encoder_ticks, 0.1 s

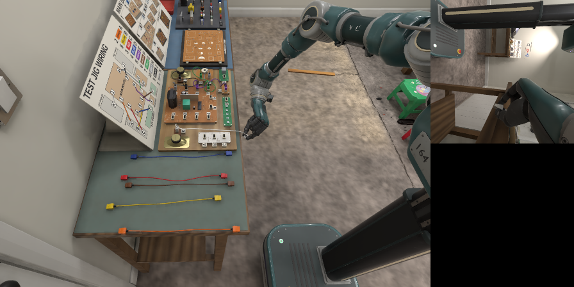R joints 42 67 -114 56 11 76 -35, 327 -381 755, 62 49 -61, -53 84 14, 0, tips 15 36 124, 16 55 125, 6 45 63, -10 42 56, -22 41 51. Torso joints 778. Base. Camera 478 207 1550, -3 -57 -82, -100 3 1
2522,2806,746,2685,2173,2915,1649,0,15,36,124,16,55,125,6,45,63,-10,42,56,-22,41,51,778,0,0,2048

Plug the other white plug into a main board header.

2505,2753,752,2580,2153,3020,1618,0,16,47,120,18,44,121,6,44,63,-10,42,56,-21,41,51,778,0,0,2048
